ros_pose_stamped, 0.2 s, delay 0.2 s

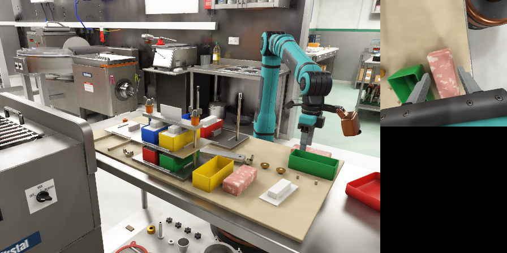R 562 186 64, 0 0 -100, -95 30 0, 60. Base. Camera 1561 106 465, -88 -32 -34, -35 94 1
pose: {position: {x: 0.5616, y: 0.1856, z: 0.0641}, orientation: {x: -0.590, y: 0.807, z: 0.002, w: 0.001}}
gripper: {position: 0.0598}
base: {forward: 0.0000, left: 0.0000, turn_left: 0.000}

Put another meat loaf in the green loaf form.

pose: {position: {x: 0.5622, y: 0.1856, z: 0.0502}, orientation: {x: -0.590, y: 0.807, z: 0.002, w: 0.002}}
